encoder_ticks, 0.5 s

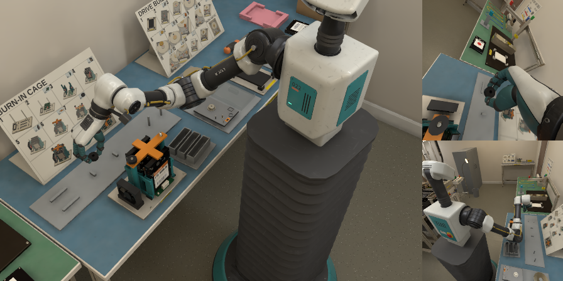R joints 22 38 107 33 -89 14, 509 -407 1082, 0 0 -100, 100 -8 0, 21, tips 15 28 125, 24 65 126, 7 63 125, -10 42 56, -22 42 51. Torso joints 454. Base. Camera 893 483 2154, -47 -48 -74, -72 70 1
2299,2478,3262,2427,1036,2205,21,15,28,125,24,65,126,7,63,125,-10,42,56,-22,42,51,454,0,0,2048

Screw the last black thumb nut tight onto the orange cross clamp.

2323,2457,3276,2413,996,2206,6,16,43,121,22,56,124,6,56,122,-10,44,55,-22,42,51,454,0,0,2048
